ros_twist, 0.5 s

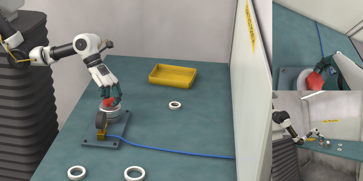R 540 -269 947, 0 1 -100, 85 -52 -1, 41, tips 15 20 124, 25 75 125, 6 76 125, -10 40 60, -21 40 54. Base. Camera 925 -1488 1679, -20 86 -48, 97 23 0

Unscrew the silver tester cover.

twist: {linear: {x: 0.000, y: -0.001, z: -0.001}, angular: {x: -0.01, y: -0.01, z: 1.95}}
gripper: {position: 0.026}
thumb: {thumb_x: 0.001, thumb_y: -0.002, thumb_z: 0.001}
index: {index_x: 0.000, index_y: 0.004, index_z: 0.000}
middle: {middle_x: 0.001, middle_y: 0.002, middle_z: 0.002}
ring: {ring_x: -0.002, ring_y: 0.003, ring_z: -0.006}
little: {little_x: -0.001, little_y: 0.002, little_z: -0.002}
cmd_vel: {linear: {x: 0.000, y: 0.000}, angular: {z: 0.000}}
